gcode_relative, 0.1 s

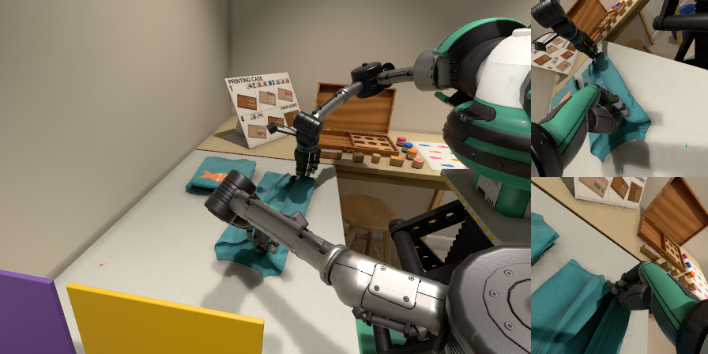R 427 -248 34, 0 0 -100, -3 -100 0, 0, tips 15 53 119, 23 52 125, 4 54 125, -13 48 122, -27 50 109. L 458 126 33, -1 -6 -100, 22 97 -6, 0, tips 15 -52 119, 26 -52 125, 3 -56 126, -13 -49 122, -28 -51 109. Base. Camera 382 564 438, 17 -87 -47, -98 -22 5

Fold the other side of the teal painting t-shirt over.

G4 P0
